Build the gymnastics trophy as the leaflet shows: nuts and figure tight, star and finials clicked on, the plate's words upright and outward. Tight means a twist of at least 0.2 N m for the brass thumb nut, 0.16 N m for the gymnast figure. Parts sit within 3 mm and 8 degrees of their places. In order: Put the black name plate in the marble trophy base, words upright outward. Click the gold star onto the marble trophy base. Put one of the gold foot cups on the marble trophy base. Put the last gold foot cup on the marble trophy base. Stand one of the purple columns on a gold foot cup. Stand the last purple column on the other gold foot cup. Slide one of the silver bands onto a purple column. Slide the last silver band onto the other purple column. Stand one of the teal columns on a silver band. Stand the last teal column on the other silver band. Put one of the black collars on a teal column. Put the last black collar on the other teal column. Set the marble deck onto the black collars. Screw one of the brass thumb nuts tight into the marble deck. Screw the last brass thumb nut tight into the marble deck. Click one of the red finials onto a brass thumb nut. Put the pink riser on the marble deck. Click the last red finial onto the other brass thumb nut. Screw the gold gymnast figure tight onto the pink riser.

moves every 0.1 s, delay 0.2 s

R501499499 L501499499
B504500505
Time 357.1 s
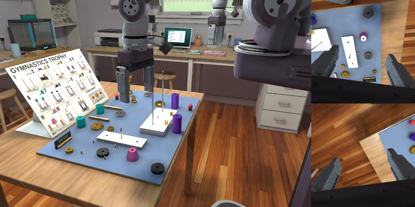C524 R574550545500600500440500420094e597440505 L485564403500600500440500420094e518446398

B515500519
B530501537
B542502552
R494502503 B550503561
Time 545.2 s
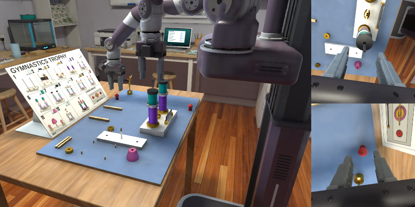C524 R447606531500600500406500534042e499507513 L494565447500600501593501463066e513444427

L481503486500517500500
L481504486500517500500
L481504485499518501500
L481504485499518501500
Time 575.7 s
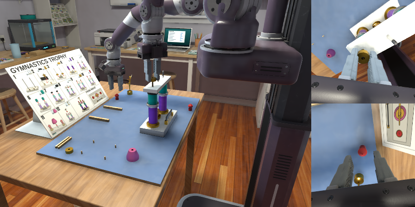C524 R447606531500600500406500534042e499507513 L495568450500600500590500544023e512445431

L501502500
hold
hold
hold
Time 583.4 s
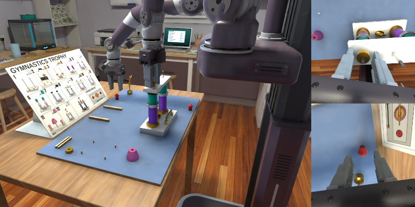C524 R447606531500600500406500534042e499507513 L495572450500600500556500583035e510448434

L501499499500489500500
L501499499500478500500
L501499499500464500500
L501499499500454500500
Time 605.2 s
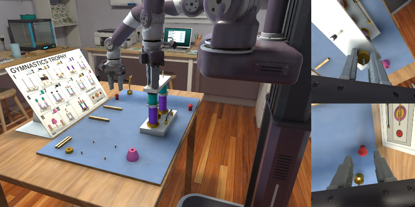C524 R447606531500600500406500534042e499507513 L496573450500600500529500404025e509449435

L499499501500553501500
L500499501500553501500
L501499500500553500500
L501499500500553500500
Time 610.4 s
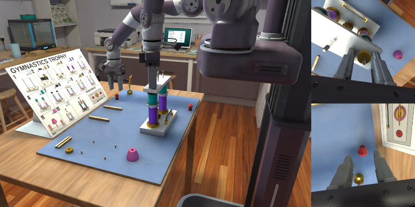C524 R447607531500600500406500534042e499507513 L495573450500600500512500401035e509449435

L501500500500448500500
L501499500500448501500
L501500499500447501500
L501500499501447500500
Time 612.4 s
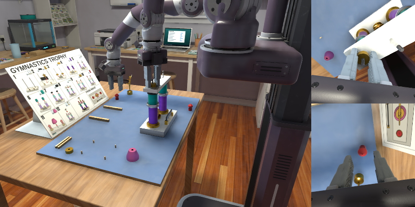C524 R447606531500600500406500534042e499507513 L495573450500600500590500544025e509449435

L501500499500542500500
L501500499500550500500
L501499499500552500500
L500499499500552500500
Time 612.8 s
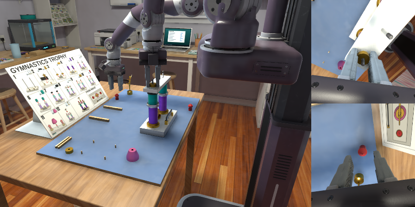C524 R447606531500600500406500534042e499507513 L495573450500600500600500496025e509449435

L500499499500552500500
L500499499500552500500
L500499499500553500500
L499499499500553500500
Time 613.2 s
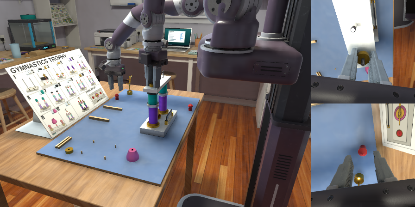C524 R447606531500600500406500534042e499507513 L496574450500600500576500435025e509449435

L499499499500552500500
L499499500500552501500
L499499500500552501500
L499499500500553500500
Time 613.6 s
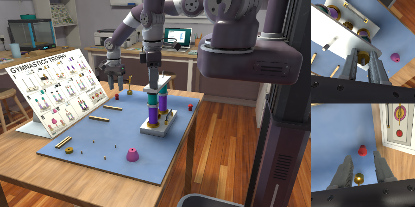C524 R447606531500600500406500534042e499507513 L496574450500600500510500400025e509449435

L500499501500553500500
L500499501500552501500
L500500501501552501500
L500500501500553500500
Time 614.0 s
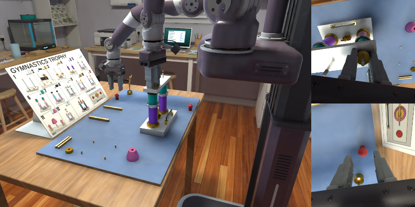C524 R447606531500600500406500534042e499507513 L496574449500600500431500428025e509449435

L500499502500553500500
L500500502500552500500
L500500502501552500500
L500500500501553501500
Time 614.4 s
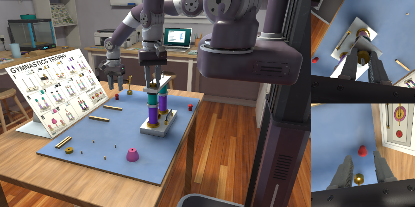C524 R447606531500600500406500534042e499507513 L495574450500600499400500496025e509449435

L500500500501553501500
L500500500500552500500
L500500500500552500500
L500500500501553500500
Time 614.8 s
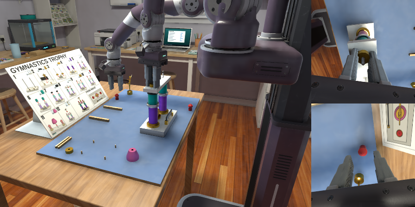C524 R447606531500600500406500534042e499507513 L496574450500600500420500560023e509449435

L500499500501553500500
L500499500500553501500
L500500501500553501500
L500500501501547500500
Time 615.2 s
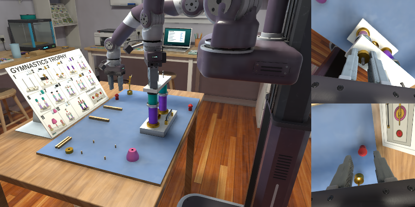C524 R447606531500600500406500534042e499507513 L496574450500600500493500600023e509449435

L500500501501536500500
L500500501500523500500
L500500501500511500500
hold
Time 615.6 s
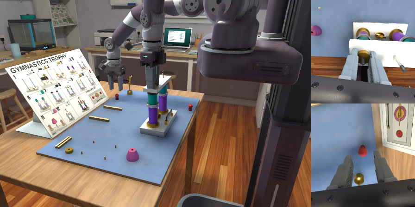C524 R447606531500600500406500534042e499507513 L495574450500600500551500586023e509449435

hold
hold
L501500501501500500514
L501500501501500500512
hold
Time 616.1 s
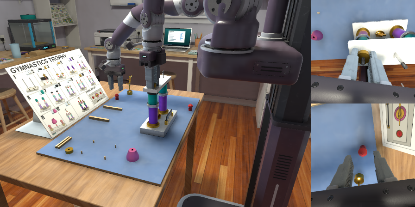C524 R447606531500600500406500534042e499507513 L495574450500600500556500583023e509449435

L501500499
L501500499500494500500
L501500499500484500500
L501500499500472500500
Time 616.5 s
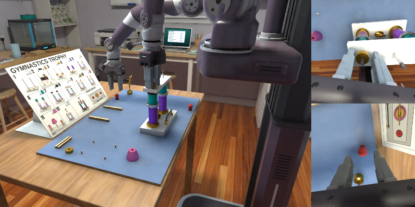C524 R447607531500600500406500534042e499507513 L495574450500600500556500583035e509449435

L501499499500458500500
L501499499500449500500
L501500499500447500500
L501500499500447500500
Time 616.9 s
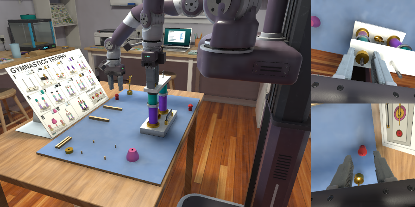C524 R447607531500600500406500534042e499507513 L495574450500600500521500598035e509449435

L501499499500446500500
L501499500500446500500
L501499500500446500500
L501499499500447500500
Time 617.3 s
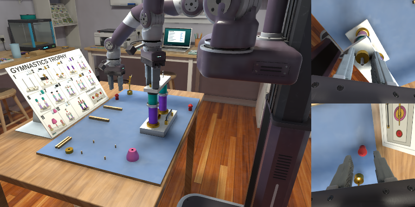C524 R447606531500600500406500534042e499507513 L495574450500600500445500584035e509449435

L501499499500447500500
L501500500500446500500
L501500500500446500500
L501499499500447500500
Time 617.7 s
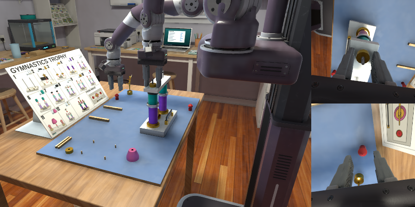C524 R447606531500600500406500534042e499507513 L495574450500600500402500521035e509449435

L501499498500447500500
L501499499500446500500
L501499500500446500500
L501499500500447500500
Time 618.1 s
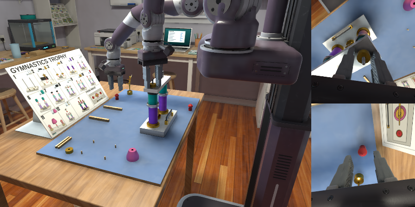C524 R447607531500600500406500534042e499507513 L495574450500600500416500446035e509449435

L500500499500447500500
L500500499500446500500
L501499499501446500500
L501499500501447501500
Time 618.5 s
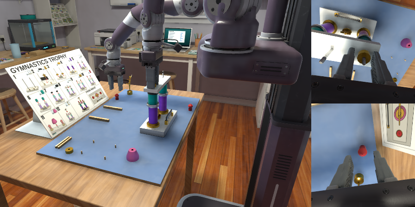C524 R447606531500600500406500534042e499507513 L495574450500600500479500402035e509449435

L501499499500447501500
L501500499500446500500
L501500499500446500500
L501499499500446500500
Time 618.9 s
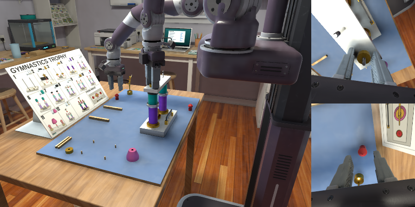C524 R447606531500600500406500534042e499507513 L495574450500600500546500411035e509449435

L501499499500447500500
L501499500501451500500
L501499500501462500500
L501499500500475500500
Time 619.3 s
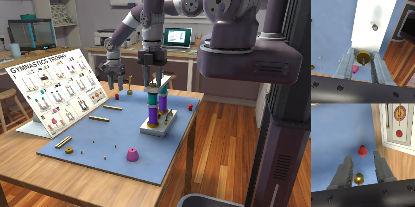C524 R447607531500600500406500534042e499507513 L495574450500600500595500470035e509449435

L501499499500488500500
hold
hold
hold
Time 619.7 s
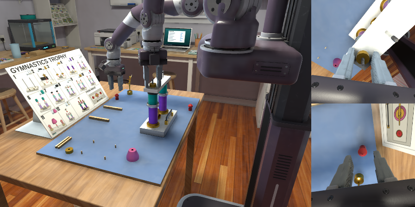C524 R447606531500600500406500534042e499507513 L495573450500600500598500519035e509449435

L501499500500501500465
hold
hold
L501500499
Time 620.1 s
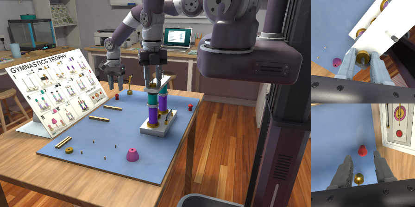C524 R447606531500600500406500534042e499507513 L495573450500600500598500519024e509449435

L501500499500505500500
L501500499500515500500
L501500499500528500500
L501500500500541500500
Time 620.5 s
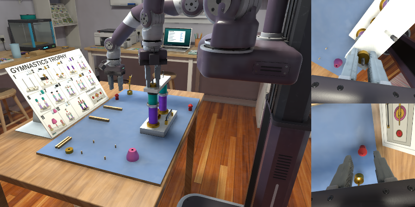C524 R447606531500600500406500534042e499507513 L495573450500600500599500514023e509449435

L500500500500550501500
L500500499500553501500
L499500499500554500500
L499500500500554500500
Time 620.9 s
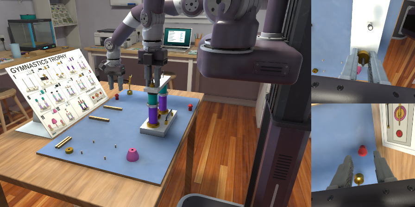C524 R447606531500600500406500534042e499507513 L496573450500600500593500462023e509449435

L499500500500554500500
L499500500500553500500
L499500500500553500500
L499500500500554501500
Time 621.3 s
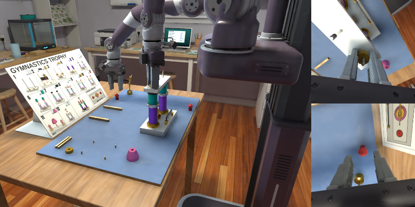C524 R447606531500600500406500534042e499507513 L496573450500600500530500405023e509449435

L499500501500554501500
L499500501500554500500
L499500501500554500500
L499500501500554500500
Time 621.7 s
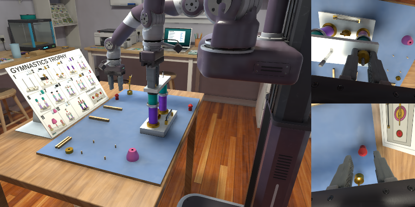C524 R447606531500600500406500534042e499507513 L496573450500600500454500411023e509449435

L499500501501554501500
L499500501501553501500
L500500502501553500500
L500500502500554500500
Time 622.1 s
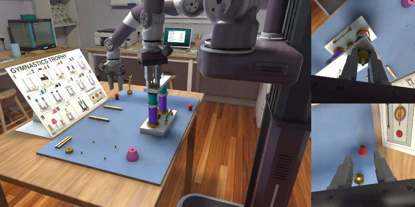C524 R447606531500600500406500534042e499507513 L496574449500600500404500470023e509449435

L500500502500554501500
L500500502501554501500
L501500502501554500500
L501500502501554500500
